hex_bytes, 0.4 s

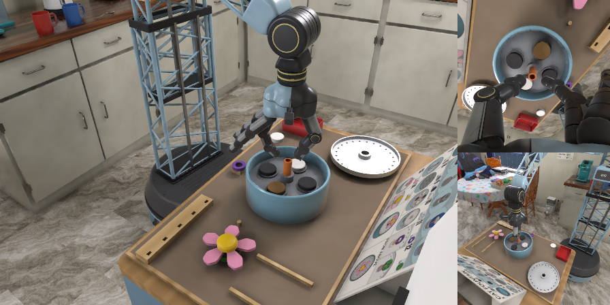R 116 510 724, 0 100 0, -98 0 21, 30, tips 0 -27 176, 30 124 157, 0 25 178, -30 123 159. Camera 666, -2 58 82, 100 4 0

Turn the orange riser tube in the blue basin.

7FE7F284C800800800CAF8008008008008008008008008008008097F0
